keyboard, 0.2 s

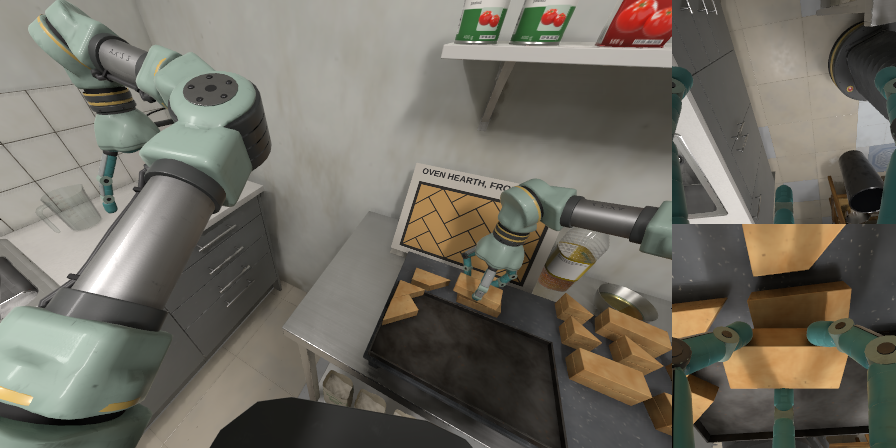R 362 497 376, -4 100 -5, 41 -3 -91, 57, tips 0 -36 146, 28 12 145, -36 21 147. L -364 252 429, 0 100 0, 99 0 -14, 142, tips 0 82 147, 71 -41 147, -71 -41 147. Base. Camera 631, 0 63 78, 100 0 0

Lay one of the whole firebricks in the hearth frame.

R> a21 r1 s7 e7 x15 middle 0 -1 -1
